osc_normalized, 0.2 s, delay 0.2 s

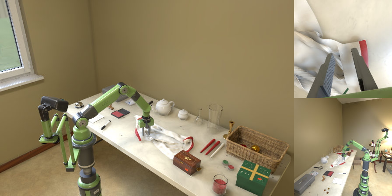R 416 239 50, 0 0 -100, -95 -30 0, 36. Camera 363 -1301 1153, 3 89 -45, 100 -4 0

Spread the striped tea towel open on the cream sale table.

[0.002, -0.001, -0.078, 0.000, 0.012, -0.005, 0.32]
